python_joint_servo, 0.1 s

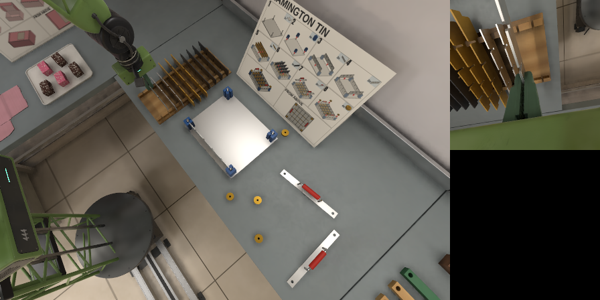R joints -16 41 123 0 16 -80, 694 176 956, 1 0 -100, -100 -8 -1, 2. Torso joints 755. Base. Camera 707 -361 1556, 12 30 -95, 83 -56 -7
arm.servo_j([-0.271, 0.714, 2.151, 0.004, 0.271, -1.389])
arm.gripper.move(0.002)
torso.move(0.755)
base.move(0.000, 0.000, 0.000)

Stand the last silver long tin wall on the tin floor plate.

arm.servo_j([-0.219, 0.704, 2.106, 0.006, 0.328, -1.441])
arm.gripper.move(0.000)
